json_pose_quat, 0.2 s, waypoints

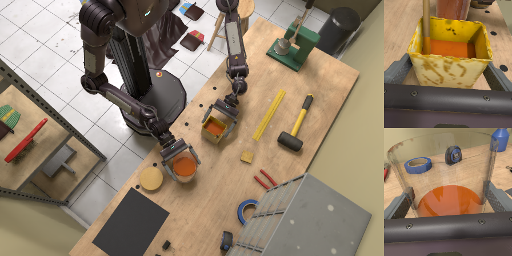R 612 -423 91, 93 -33 -17, -34 -94 0, 110. L 600 -187 55, 3 -90 -43, -100 -3 -1, 110. Camera 729 -613 1157, -18 31 -93, 81 58 3
{"right": {"position": [0.612, -0.423, 0.091], "rotation": [0.110, 0.754, -0.131, 0.634], "gripper": 0.110}, "left": {"position": [0.600, -0.187, 0.055], "rotation": [0.370, 0.605, -0.590, 0.386], "gripper": 0.110}}

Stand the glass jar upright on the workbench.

{"right": {"position": [0.609, -0.423, 0.089], "rotation": [0.113, 0.754, -0.131, 0.634]}, "left": {"position": [0.599, -0.185, 0.057], "rotation": [0.373, 0.603, -0.591, 0.384]}}
